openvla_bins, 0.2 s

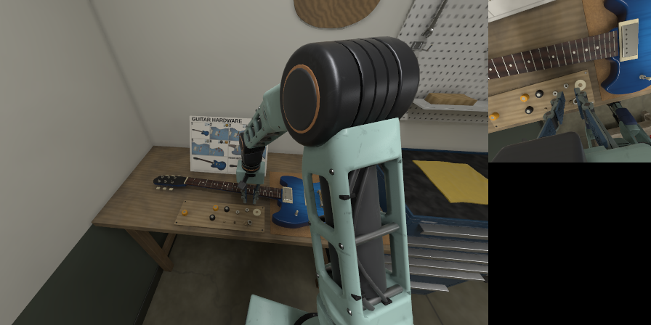R 24 147 705, 0 74 67, 99 7 -8, 25. Base. Head 15 42. Camera 687, 0 -74 -67

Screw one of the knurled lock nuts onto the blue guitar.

123 142 140 127 128 126 47 128 128 128 128 128
